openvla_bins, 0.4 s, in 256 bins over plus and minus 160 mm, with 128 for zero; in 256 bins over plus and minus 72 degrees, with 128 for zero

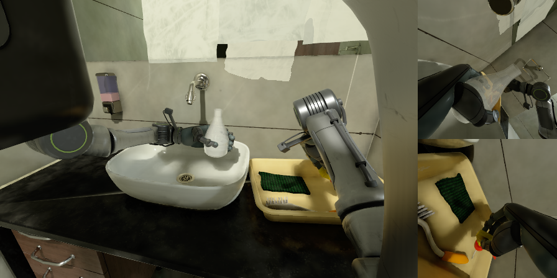R 348 86 555, 58 79 21, 8 -30 95, 13, tips 17 42 148, 28 75 149, 7 70 149, -12 52 66, -26 50 60. L 47 9 622, 64 34 -69, -77 24 -59, 56, tips 20 -17 148, 25 -93 149, 5 -89 149, -15 -92 145, -34 -100 129. Camera 415, -2 -93 -36

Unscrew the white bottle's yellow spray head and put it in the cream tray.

110 164 145 121 128 129 0 128 125 129 128 128 129 128 130 129 128 128 129 128 127 129 128 128 128 128 128 128 90 128 128 128 128 128 128 128 128 128 128 128 128 128 128 128
